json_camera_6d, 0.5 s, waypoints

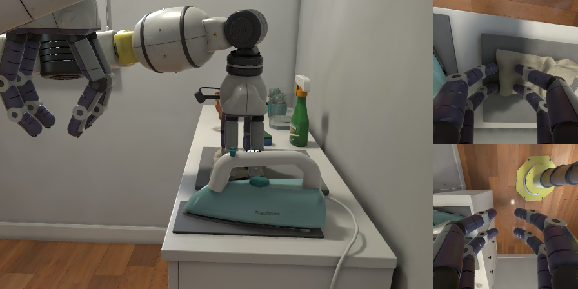R -275 -44 749, -2 96 29, -100 -3 2, 44, tips 29 -35 235, 29 35 235, -29 35 235, -29 -34 234. L 57 57 1066, -3 94 34, -6 -34 94, 42, tips 30 34 234, 29 -33 234, -29 -34 234, -29 34 234. Camera 1201, 2 -96 -29
{"right": {"position": [-0.275, -0.044, 0.749], "rotation": [-0.028, 0.289, -0.957, -0.999, -0.030, 0.020], "gripper": 0.044, "thumb": [0.029, -0.035, 0.235], "index": [0.029, 0.035, 0.235], "middle": [-0.029, 0.035, 0.235], "ring": [-0.029, -0.034, 0.234]}, "left": {"position": [0.057, 0.057, 1.066], "rotation": [-0.998, -0.009, -0.066, -0.059, -0.340, 0.938], "gripper": 0.042, "thumb": [0.030, 0.034, 0.234], "index": [0.029, -0.033, 0.234], "middle": [-0.029, -0.034, 0.234], "ring": [-0.029, 0.034, 0.234]}}

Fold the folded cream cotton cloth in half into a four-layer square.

{"right": {"position": [-0.275, -0.044, 0.749], "rotation": [-0.028, 0.289, -0.957, -0.999, -0.030, 0.020], "gripper": 0.045, "thumb": [0.029, -0.035, 0.235], "index": [0.029, 0.034, 0.235], "middle": [-0.029, 0.035, 0.235], "ring": [-0.029, -0.034, 0.234]}, "left": {"position": [0.057, 0.057, 1.072], "rotation": [-0.998, -0.009, -0.067, -0.060, -0.341, 0.938], "gripper": 0.021, "thumb": [0.030, 0.026, 0.233], "index": [0.029, -0.022, 0.232], "middle": [-0.029, -0.023, 0.232], "ring": [-0.029, 0.022, 0.232]}}
